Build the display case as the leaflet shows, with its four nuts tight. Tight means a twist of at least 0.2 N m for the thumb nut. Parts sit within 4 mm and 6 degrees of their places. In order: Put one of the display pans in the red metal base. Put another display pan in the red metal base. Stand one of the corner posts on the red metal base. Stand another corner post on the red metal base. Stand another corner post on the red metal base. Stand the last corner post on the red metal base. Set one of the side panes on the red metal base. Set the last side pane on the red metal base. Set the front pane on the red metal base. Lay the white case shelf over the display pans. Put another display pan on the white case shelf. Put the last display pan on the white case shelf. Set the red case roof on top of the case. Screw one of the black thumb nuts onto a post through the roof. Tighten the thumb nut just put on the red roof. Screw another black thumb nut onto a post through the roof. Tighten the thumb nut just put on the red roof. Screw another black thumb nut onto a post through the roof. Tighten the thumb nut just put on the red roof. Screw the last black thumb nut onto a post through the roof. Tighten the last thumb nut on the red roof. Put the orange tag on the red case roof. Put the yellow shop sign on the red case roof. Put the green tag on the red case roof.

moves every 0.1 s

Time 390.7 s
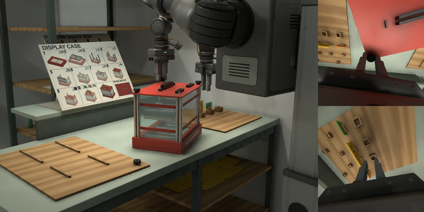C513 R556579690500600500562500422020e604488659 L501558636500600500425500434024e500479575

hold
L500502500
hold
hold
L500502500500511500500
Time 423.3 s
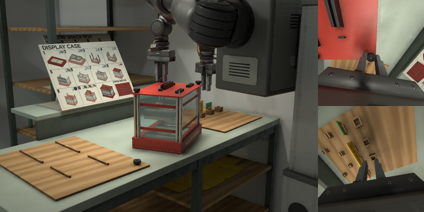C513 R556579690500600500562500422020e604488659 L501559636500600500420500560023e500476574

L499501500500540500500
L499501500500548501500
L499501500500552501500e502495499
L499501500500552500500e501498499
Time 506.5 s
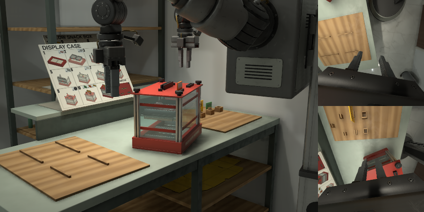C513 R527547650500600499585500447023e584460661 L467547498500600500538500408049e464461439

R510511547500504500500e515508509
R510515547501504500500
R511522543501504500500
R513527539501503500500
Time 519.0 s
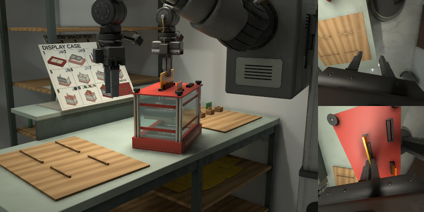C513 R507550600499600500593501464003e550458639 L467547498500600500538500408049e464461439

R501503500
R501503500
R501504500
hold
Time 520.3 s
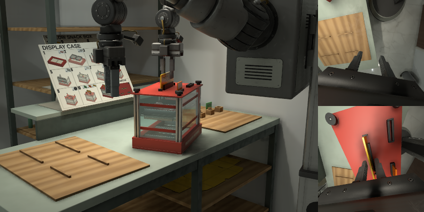C513 R507551600500600500594500465022e550459639 L467547498500600500538500408049e464461439

R500494500
R500488500
R500483500
R500482500
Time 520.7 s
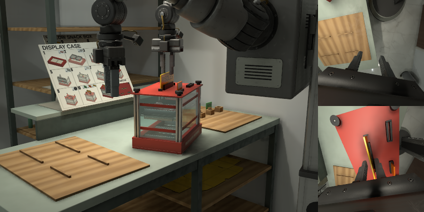C513 R507546600500600500594500465022e551457638 L467547498500600500538500408049e464461439

R500483501
R500485503500501500500e508488498
R502490508
R505494513
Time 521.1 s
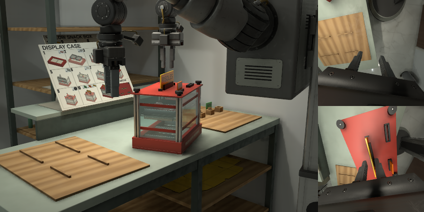C513 R507541601500600500593500464022e554453638 L467547498500600500538500408049e464461439

R507497520501502499500
R509500526
R513501535502503499500
R517501541502504499500
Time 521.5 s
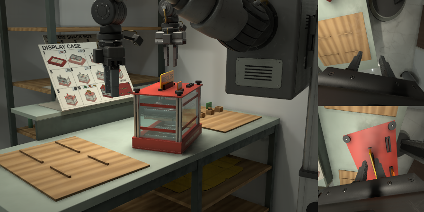C513 R511541613501600502592500461022e559453643 L467547498500600500538500408049e464461439

R519499545503504499500
R518499547503504499500e526497517
R517500548503504499500e526490511
R516501550503504498504e524492510
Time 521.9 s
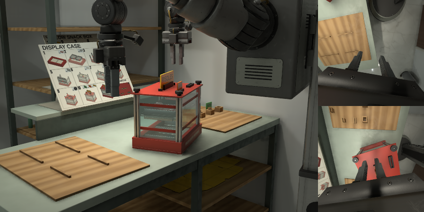C513 R519541632503600505590500456022e570452650 L467547498500600500538500408049e464461439

R517501550503504498500e523498511
R517501548502505499500e522502513
R519501548503505499500
R520501549503504499497
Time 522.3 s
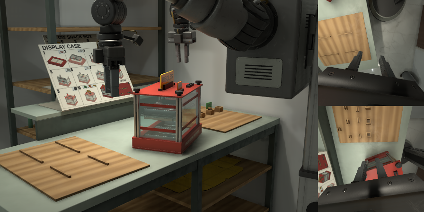C513 R526541651505600508587499450026e579452655 L467547498500600500538500408049e464461439

R519503549503504498500
R517505548503504498500
R518511547504504498500
R521517544504504498500e512511510
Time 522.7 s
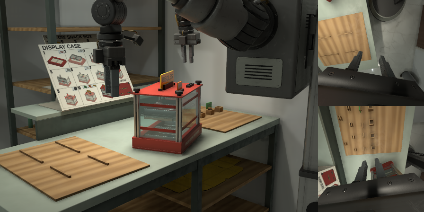C513 R533544670508599511584499446023e585455659 L467547498500600500538500408049e464461439

R523522542504504498500e511513510
R522524539503503498500e509515510
R521528537503503498500e507518510
R521531537504503498500e507524513
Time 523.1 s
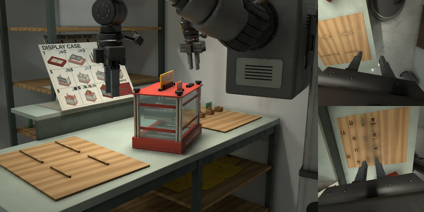C513 R542555686512598515581499442023e588461663 L467547498500600500538500408049e464461439

R520533538504503498500e507529514
R519533538504502498500e505529513
R521534537504502498500e505531512
R521533536504502498500e505531510
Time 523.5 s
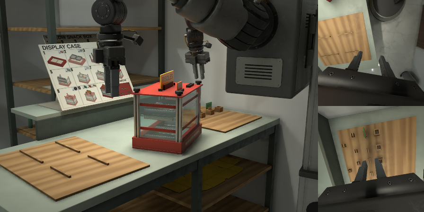C513 R550568700515597519580499439023e591473668 L467547498500600500538500408049e464461439

R521532535504503498500e504533509
R520530535504503498500e502531507
R520530534503503498500e502532507
R520529533503502498500e500529505
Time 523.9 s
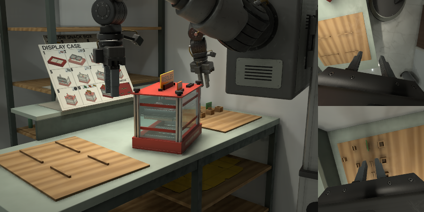C513 R558580714519596522577499436023e592485671 L467547498500600500538500408049e464461439

R518527530503502498500e499528503
R516525527503502498500e498526502
R512522521503501499500e498524501
R508521516502501499500e496522500 Le500499500
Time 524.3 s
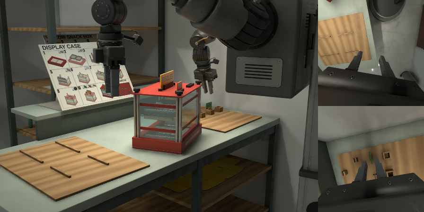C513 R564590724522594525576500435023e590496672 L467547498500600500538500408049e464461439

R504523509
R502523504
R501523501501500500500
R500520500
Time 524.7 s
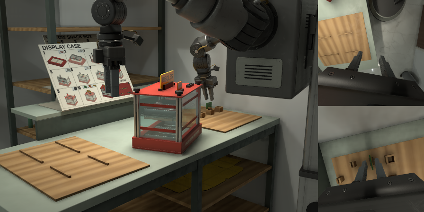C513 R565599726523594525575499434023e588504672 L467547498500600500538500408049e464461439

R499517500
R499515500e498515498
R499512499
R500509499
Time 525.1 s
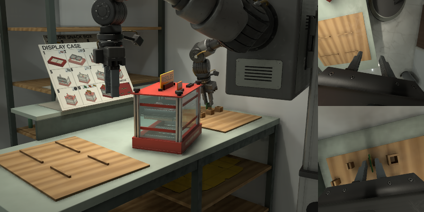C513 R565605726523594525575500434023e587509671 L467547498500600500538500408049e464461439

hold
hold
R499500500
hold
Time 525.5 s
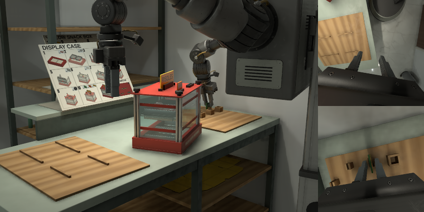C513 R565605726523594526575500434023e587510671 L467547498500600500538500408049e464461439

hold
R500500500500500500477
hold
hold
hold
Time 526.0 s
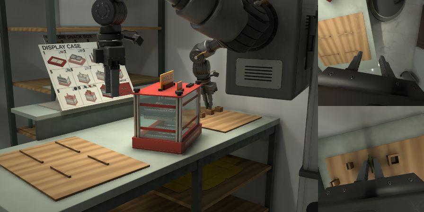C513 R565605726523594526575500434016e586510671 L467547498500600500538500408049e464461439

hold
hold
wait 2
R500493500
R500487499
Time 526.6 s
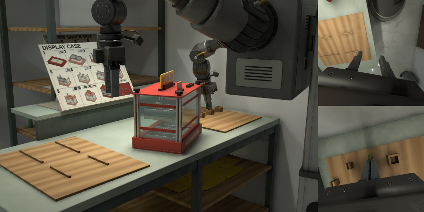C513 R565605726523594526575500434003e587510671 L467547498500600500538500408049e464461439

R500483499
R500484498
R499484494
R498484490500499500500
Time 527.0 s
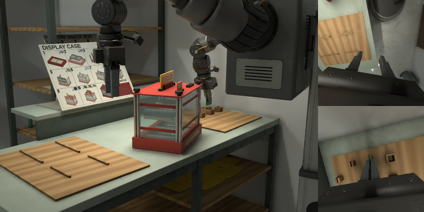C513 R564598725523594526575500434003e589505672 L467547498500600500538500408049e464461439

R496482485
R495479480500499500500
R494475475499498500500
R494471473499498500500
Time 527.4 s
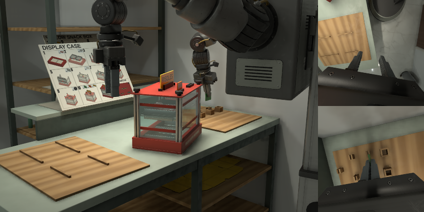C513 R562590717522594526577500436003e595499673 L467547498500600500538500408049e464461439

R493467470500498500500e510476501
R493466468500498499500e505471499
R492464466499497499500e501464496
R491465466499497500500e498462494
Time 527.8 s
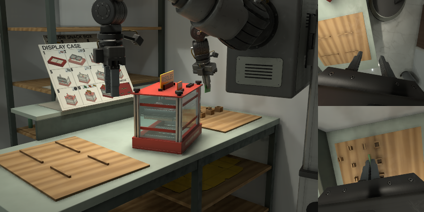C513 R560579707521594527578501438003e598488673 L467547498500600500538500408049e464461440

R491465466499498500500e496462492
R492466466499498499500e494463491
R492467465499498499500e492462488
R490466465500497499500e490461486
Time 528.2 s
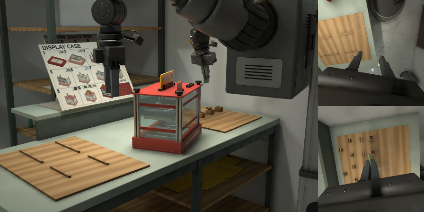C513 R556563692520594528581500441003e596473669 L467547498500600500538500408049e464461439

R489466465e489463484
R488467464499497500500e489466484
R489472462499497500500e489467482
R490476460499497500500e487470482
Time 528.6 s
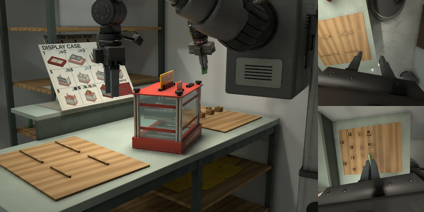C513 R551551678518594529583501445003e592459663 L467547498500600500538500408049e464461439

R490482457499497499500e484476483
R488486455499496499500
R486492453500496500500e476482480
R485497453499496500500e473480476
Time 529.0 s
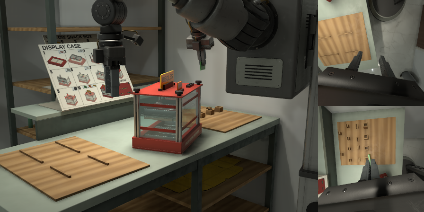C513 R547545661517594530586500449003e585450656 L467547498500600500538500408049e464461439

R485500453499496500500e471484476
R485500453499496500500e470489478
R485500452499496500500e470492478
R486499452499495500500e470492475
